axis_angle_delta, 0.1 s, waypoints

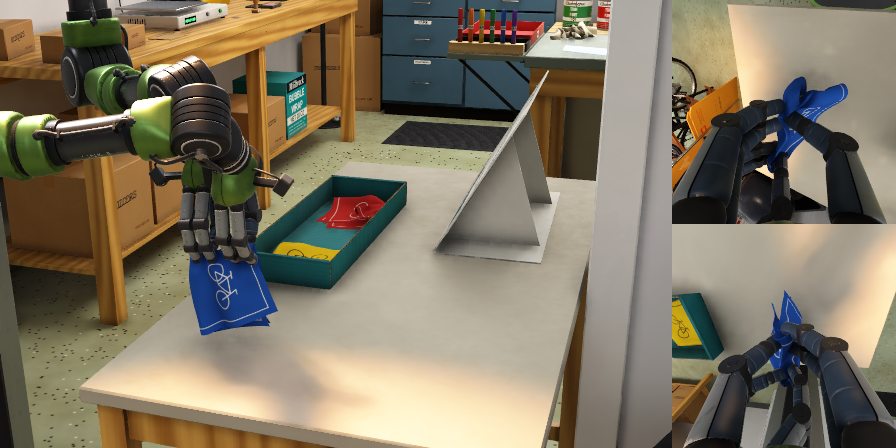R 472 -24 147, 0 17 -99, 0 -99 -17, 0, tips 0 -6 147, 12 5 148, -12 8 148. L 408 -22 135, 14 -38 -91, 0 92 -39, 0, tips 0 8 143, 12 -7 145, -12 -8 145. Base. Camera 1007 -1136 621, -32 89 -34, 94 33 -1

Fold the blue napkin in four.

right position: -0.1 -0.4 -1.4; rotation: 1.00 0.00 0.04 1.7; thumb: 0.0 1.2 -0.6; index: 0.0 -1.0 -0.5; middle: 0.0 -0.9 -0.4
left position: -0.1 -0.4 -1.9; rotation: 1.00 -0.02 -0.03 2.0; thumb: 0.0 -0.5 -0.2; index: 0.0 0.4 -0.1; middle: 0.0 0.4 -0.2
base: 0.0 0.0 0.0
